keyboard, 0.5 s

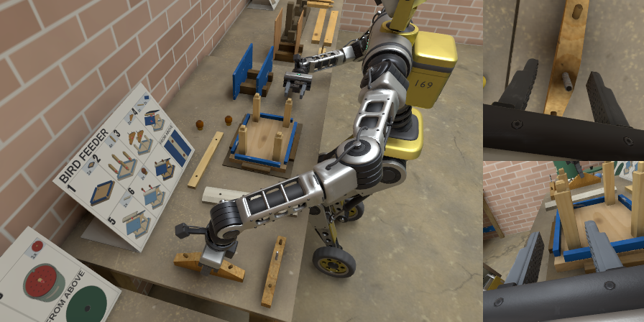R 200 685 1016, -28 1 -96, -96 0 28, 48. L -83 731 360, -25 97 7, 25 0 97, 56. Base. Camera 794, 0 72 69, 100 0 0

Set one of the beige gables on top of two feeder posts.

L> a5 f19 w2
